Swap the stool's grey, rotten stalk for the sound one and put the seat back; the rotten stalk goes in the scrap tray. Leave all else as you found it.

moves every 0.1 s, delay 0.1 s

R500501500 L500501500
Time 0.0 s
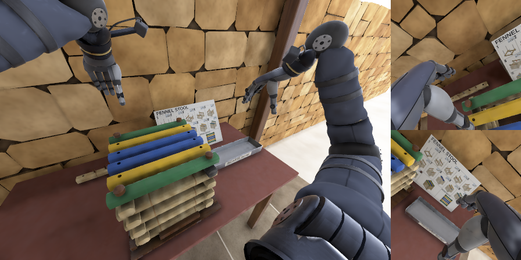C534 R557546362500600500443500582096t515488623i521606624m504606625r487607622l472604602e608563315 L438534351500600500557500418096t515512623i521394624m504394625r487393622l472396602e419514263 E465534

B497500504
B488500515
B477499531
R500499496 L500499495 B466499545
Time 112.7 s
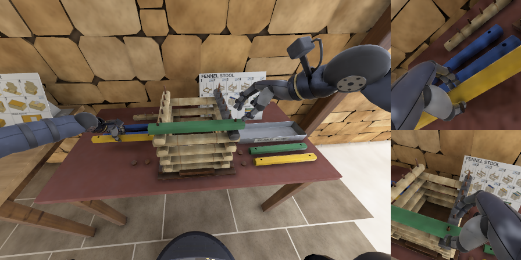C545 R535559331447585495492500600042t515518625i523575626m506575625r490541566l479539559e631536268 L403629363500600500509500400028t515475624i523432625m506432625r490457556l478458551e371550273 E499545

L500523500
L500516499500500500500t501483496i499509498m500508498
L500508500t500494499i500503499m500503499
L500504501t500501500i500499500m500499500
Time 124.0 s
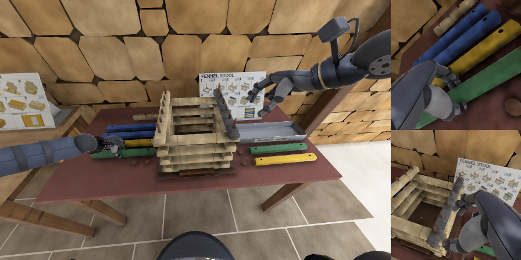C545 R545553332447585496492500600058t515510625i524583625m507583625r490540566l479539559e634538262 L404637348500600500509500400031t514478625i524431625m506431626r490458556l478458551e367552263 E499545

Lt500503500i500496500m500496500
Lt501504500i500495500m500495500r500501502l500501504
Lt501503500r500501506l500501503
Lr500501505l501502506
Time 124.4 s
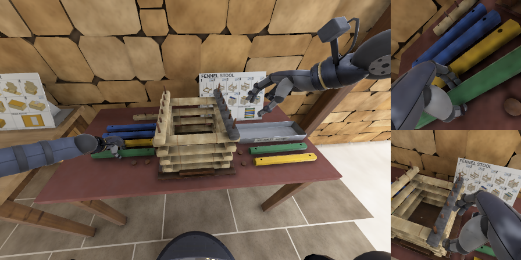C545 R545553332447585496492500600058t515510625i524583625m507583625r490540566l479539559e634538262 L404637348500600500509500400040t515481625i524426626m506426626r490459558l478459553e367552263 E499545

Ll501501504
L499500500r500500502l500500503
R500501501500499500500 L500494500r500500502l500500502
R499501502501497500500 L500484500r500500502
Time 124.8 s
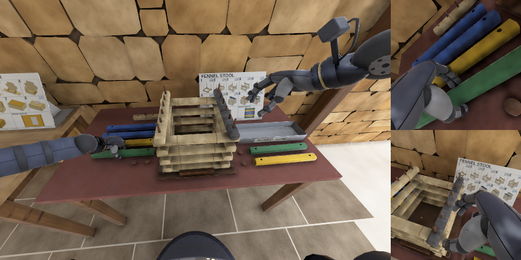C545 R545553332447585496491500600058t515510625i524583625m507583625r490540566l479539559e634538262 L404637348500600500509500400042t515482625i524425626m506425626r490460563l478460558e366552263 E499545

R498502504502495499500 L501469500r500500502
R497502505502493498500 L500457500r500500502l501500501
R496502507503491497500 L500449500i499500500r500500502
R496502509503489497500 L500446500t500499500e497489488
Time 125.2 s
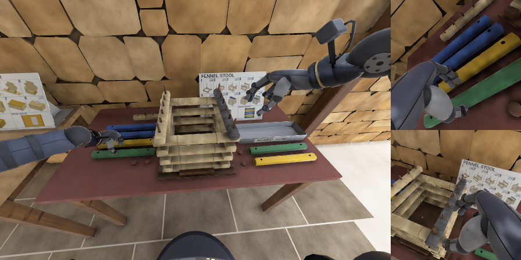C545 R544554334450586493483498598058t515510625i524583625m507583625r490540566l479539559e632538265 L404622348500600500509500400042t515482625i524425626m506425626r490460565l479461559e365549257 E499545

R495502509503488497500 L500444500e498486490
R495503510504488497500 L501444500
R495503510504488497500 L502444500
R495502510504488497500t500503499i500498500m500498500 L503445500
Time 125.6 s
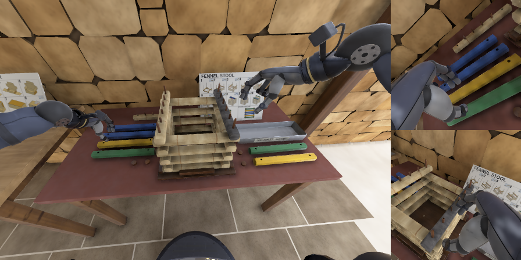C545 R542555338456589489465494594058t515510625i524583625m507583625r490540566l479539559e630537270 L404597348500600500509500400041t515481625i523425625m506425626r490460566l479461560e364544254 E499545

R495502510504488497500t500506499i500497500m500497500 L508446499
R495502510504488497500t500502500i500498500m500498500 L514448498
R496503509504488497500 L523451498e508478514
R496503509504488497500 L529455497500502500500e510475515
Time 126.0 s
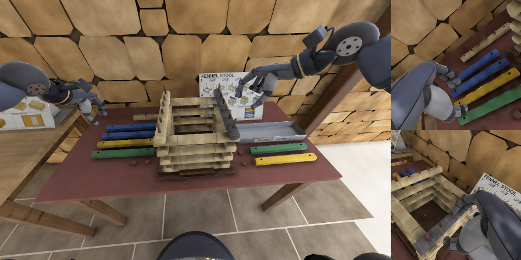C545 R540555342462592487448491585052t515514624i524580625m506580625r490540566l479539559e627537276 L408573347500600500509500400041t515481625i523425625m506425626r490460566l479461560e366537258 E499545

R496503509504488497500 L532464497500509500500
R495502509504488497500 L532474496500516500500
R494502509503489497500 L533481496499519500500
R494503509503489497500e490498514 L537484496500519500500
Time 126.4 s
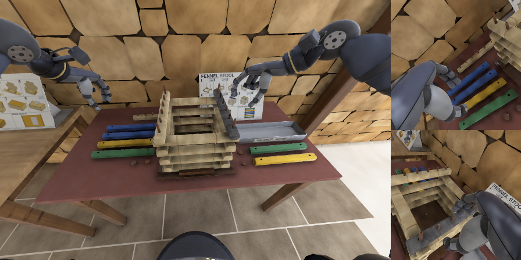C545 R538556346469594486433489574053t515513625i524580625m506580625r490540566l479539559e623537282 L422559346500600500492500400041t515481625i523425626m506425626r490460566l479461560e370530263 E499545

R495503510504488497500e490497513 L543488495500519499500
R496503509504488497500t500502500i500498500m500498500 L547492494500519499500
R496502509504488497500t500505500i500497500 L550496493500519500500
R495502509504488497500t500502500i500498500 L552499492500519500500e516487520
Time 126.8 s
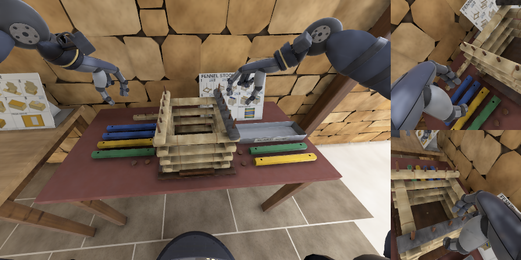C545 R536557350476596486421489560051t515514625i524579625m506580625r490540566l479539559e618536288 L441554344500600500464500407041t515481625i523425626m506425626r490460566l479461560e375525271 E499545

R494502509504488497500t500507499i500496500m500496500r500500499 L553501492500519499500e519487522
R495503509504488497500t500499500i500500501m500499500r500499500 L554501493500519499500e521489524
R495503509504488497500i500501500r500500501 L554501493500520500500e524491527
R495503509503488497500t500499500i500499500m500500501r500500501 L555500492500520500500e527491527
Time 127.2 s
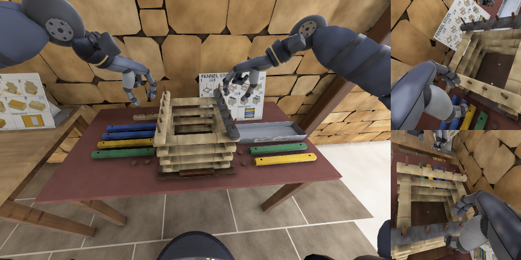C545 R535558354483598488411489543044t515518624i524577626m506577625r490540566l479539559e613536294 L465553340500600500439500421041t515481625i523425626m506425626r490460566l479461560e384520281 E499545

R495502509504488497500t500507499i500496499m500497499r500500499 L554501492500519499500
R495502508504488497500t500502500i500498500m500498500r500500499 L554501493500519499500
R495502508504488496500t500508499i500496500m500496499l500500499 L554501493500519499500
R495502509504488496500t500498500i500500501m500500501r500500501l500499500 L555501492500519499500e538497526
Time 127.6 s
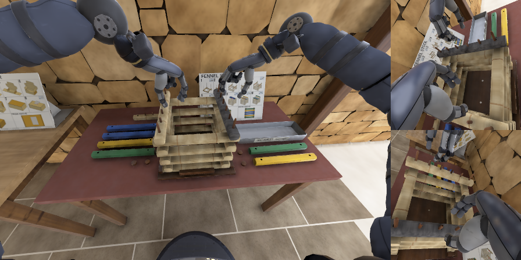C545 R533558358489599491404492526040t515520624i524575625m506575625r490540566l479539559e606536300 L488553337499600500419500442041t515481625i523425626m506425626r490460566l479461560e398518294 E499545

R495502509504488497500i500501500 L554501492500519499500e540497524
R495502508503488497500l500500501 L554501492500519500500
R495503508503488497500 L554500493500519500500
R495503508504489497500 L552501494500518499500
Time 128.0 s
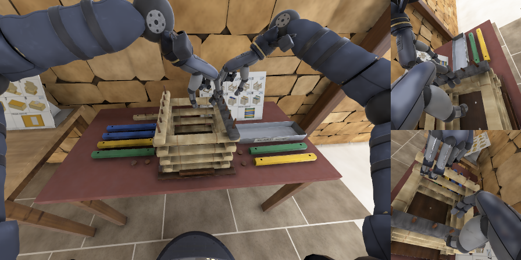C545 R531559362495600495400496507041t515519624i524575625m506575626r490540566l479539560e599536305 L512553334499600500405499468041t515481625i523425626m506425626r490460566l479461560e417518304 E499545

R496503507504490497500 L546506494500517499500e542509516
R497502506503492498500 L538512495500514499500e536509512
R498501504502495498500 L523515496500508499500
R498501502501497499500 L510516498
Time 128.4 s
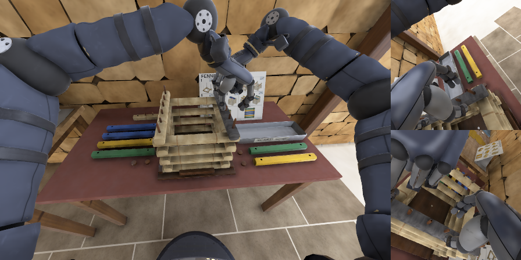C545 R529560365499600499400499494042t515519624i524575625m506575626r490540567l478539560e593535308 L531556332500600499400500490041t515481625i523425626m506425626r490460566l479461560e432522310 E499545

L502511499
R499501500 L499505500500500500500
hold
hold
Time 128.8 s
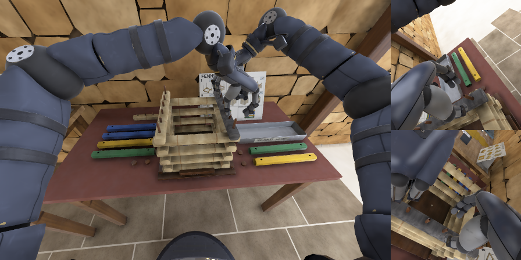C545 R529560366500600500400500492042t515519624i524575625m506575626r490540567l478539560e593535308 L532560332500600499400500491041t515481625i523425626m506425626r490460566l479461560e433524311 E499545

R500507500 L500506500
R500514500 L499513500
R500523500e505508500 L499522501
R500528501e505509500 L500529501
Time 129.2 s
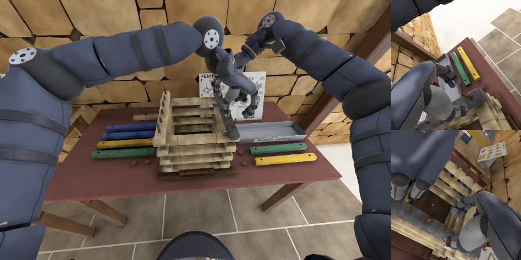C545 R529564366500600500400500492042t515519624i524575625m506575626r490540567l478539560e594538308 L532563332500600499400500491041t515481625i523425626m506425626r490460566l479461560e432526311 E499545

R500530500 L500531500
R500527499 L500528500
R500520499 L500520499e499505501
R500513500t500504500i500496500m500495499 L500513499t500495500i500504500m500505500
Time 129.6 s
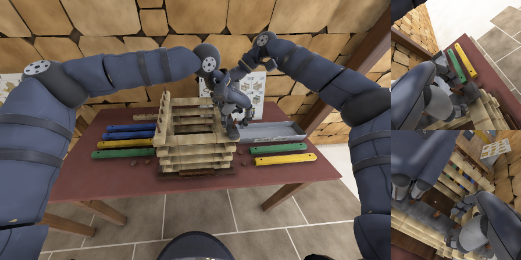C545 R529575366500600500400500492042t515519624i524575625m506575626r490540567l478539560e596543308 L532575332500600499400500491041t515481625i523425625m506425626r490460566l479461560e431531312 E499545

R500508500t500512500i500488500m500487499 L500507499t500488500i500512500m500513500
R500504500i500488500m500488500 L500504500t500488500i500512500m500513500
R500502500t500504500i500488500m500498500 Lt500494500i500510500m500507500
Rt501507498i499498499m499497498r500500499l501500499 Lt500491497i499503498m499504497r500500499l500500499
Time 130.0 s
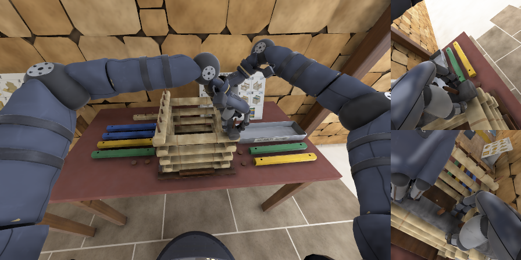C545 R529577366499600500400499492030t515523625i524568626m507568626r490540567l478539560e596543308 L532577332500600500400500491030t515477626i524432626m507432627r490460566l479461560e431531313 E499545

Rt501517495i498495497m499494496r500500497l501500497 Lt501481494i499506497m499508495r500500497l500500497
Rt502524493i498491496m499490496 Lt502474491i498510496m499511494
Rr500500497l501500497 Lt502476493r500500497l501500497
R500500500i499488497m500488496r500500497l501500497 Lt502476493i499512497m500513496r500500497
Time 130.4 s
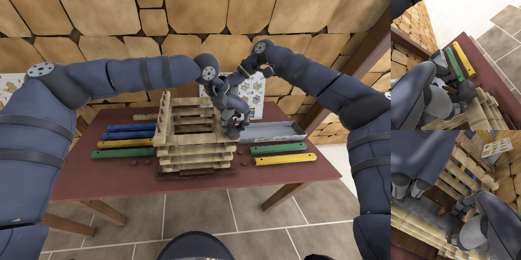C545 R529578366500600500400500492029t515525624i523568625m506568625r490540564l479539557e597543308 L532578332500600499400500491028t515475624i523431625m506431625r490460563l479460557e431531313 E499545

R500495500r500500497 L500496500l501499498
R500488500r500500497l500500498 L500488500r500500497l500500498
R500476500 L500476500
R500466499r500501497l500500498e494480500 L500466500r500499497l500500498
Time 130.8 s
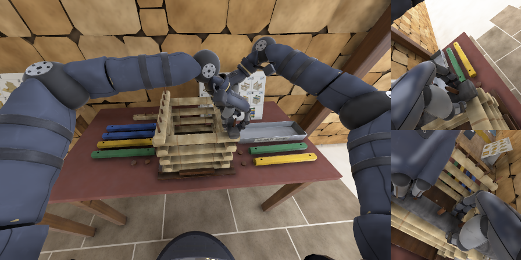C545 R529574366500600500400500492029t515525624i524568625m506568625r490540560l479539554e596541308 L532574332500600499400500491028t515475624i524432625m507431626r490460560l479460554e431529312 E499545

R500460499 L500460500
R499460499 L500461500
R499469499r499501498l500501499 L500470500t502476493r500499498l500499498e504484495
R500481500 L500481501
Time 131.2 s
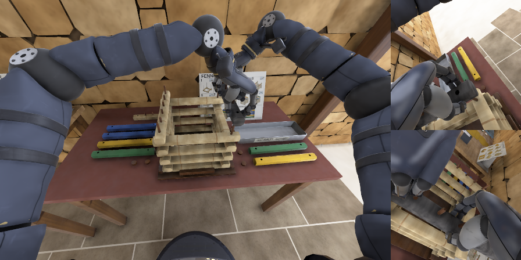C545 R529557366499600500400500492029t515524624i524568625m506568625r490541558l479539553e592533308 L532557332500600500400500491028t515475624i524432625m507432626r490459558l479460553e433522310 E499545

R500492500 L500491501
Rm500489496r500502499l500501499 Lr499498499l500499499
hold
hold
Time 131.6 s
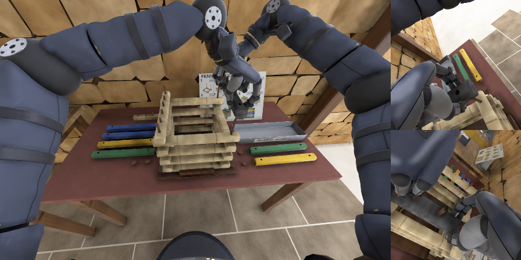C545 R529554366500600500400500492029t515524624i524568625m507568625r490543556l478541551e591532308 L532554332500600499400500491028t516475624i524432625m507432626r490457555l478458550e433521310 E499545

Lt501482495i499509498m499509497
Lt500494499i500503499m500503499
L500500500t500501500i500499500m500499500r500501500
L500498500t500502500i500498500m500498500
L500493499t500503500i500497500m500497500
L499486499t500504500i500496500m500496500
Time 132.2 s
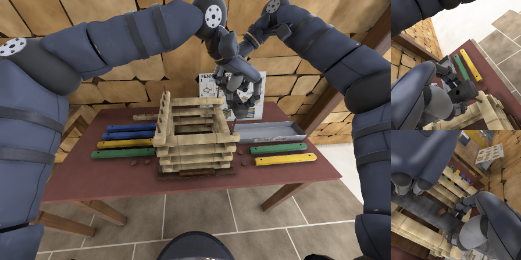C545 R529554366500600500400500492029t515524624i524568625m507568625r490543556l478541551e591532308 L532552332500600499400500491034t516478625i524429625m507429626r490458556l478458550e434521309 E499545

L498473500t500511500i500489500m500489500r500502503l500501501
R501501500 L493464501501500500500t499511500i499489500m500489500r500501506l501502505
R504501501500502500500 L476472503501497498500m499492499r500501505l501503505e479489491
R509500502500505500500 L457487507502494495500l501501506e455498490
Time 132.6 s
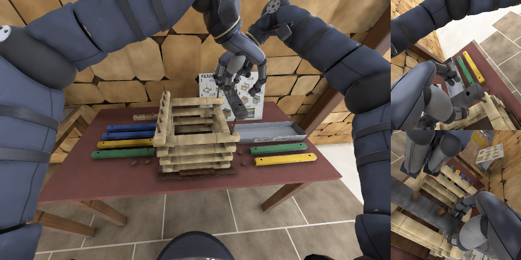C545 R530554366500600500400500493029t515524624i524568625m507568625r490543556l478541551e591532308 L527540333501600501401501490056t515489625i524418625m507417626r490459561l479460555e431516307 E499545

R516500504500510499500 L446497509502493494500t500501500r500499504e445508489
R523500507500514499500 L444500510502493494500t500498500r500500505l500500504e446513487
R530501507500517500500 L446501509502493494500t500491500i500503500m500503500r500501503l500500502e449514484
R533501507500518501500 L448501509502493494500t500498500r500501502e451515481
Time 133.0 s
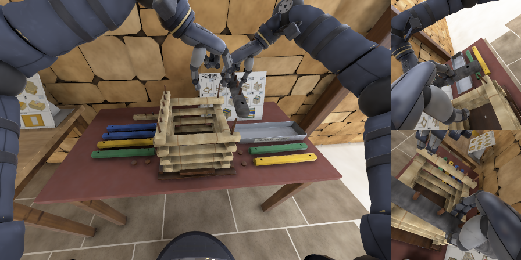C545 R540554369500600500401500512029t515524624i524568625m507568625r490543556l478541551e599532304 L505539337511599505403511479055t515487625i523417625m506417625r490459565l478461559e408520301 E499545

R533501506500518500500 L448502508502493495500t500493499i500504500m500504500r500501500e455516479
R532501507500519500500 L446503509502493495500t500502500i500501500m500501500r500500501e458518477
R531501508500519500500 L445503509502493495500e461518474
R533500508500518500500 L446502508502493494500t500501500i500501500m501500500e465517473
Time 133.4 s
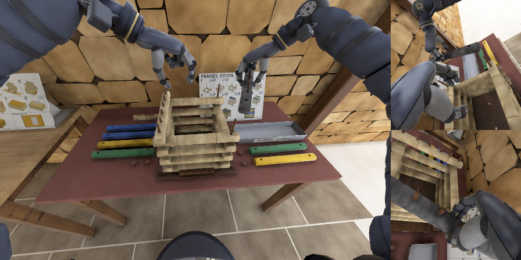C545 R554554372500600500408500540029t515524624i524568625m507568625r490543556l478541551e608532298 L481539341518598510407520469050t515485625i523420625m506420625r490460566l478461559e389528290 E499545

R533500507500518499500 L448502508502493494500m500502500e468517472
R533500507501519499500 L448502509502493495500t500499500
R532500508501519500500 L447502508501493495500
R533500508500518500500 L447502509501493495500t500497500i500504500m500503500
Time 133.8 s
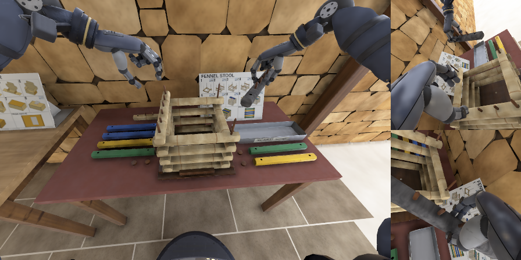C545 R568554376500600500423500563029t515524624i524568625m507568625r490543556l478541551e613532293 L459540345525596515413529460048t515484625i523421625m506422625r490460566l478461559e376536278 E499545

R533501508500518500500e509497489 L447502509502493495500t500495500i500503500r500500499
R532501509500519500500 L446501509502493494500t500498500i500503500
R532500508500519500500 L446501508502493494500t500493499i500504499m500504499e486510475
R532501508500518499500 L447502508502493495500t500501500i500501500m500501500e488509476
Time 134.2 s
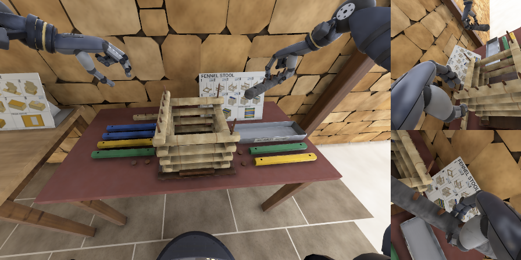C545 R582554379499600500443500582029t515524624i524568625m507568625r490543556l478541551e617531289 L435540349532592521421538453040t515480624i523426625m506425625r490460566l478461559e369542267 E499545

R532501508500518499500 L450502508502493495500e491507480
R532502507500519500500 L456502507502494495500t500503500
R529504507501519500500 L468501505501496497500
R527506506501518499500 L480501503501497498500
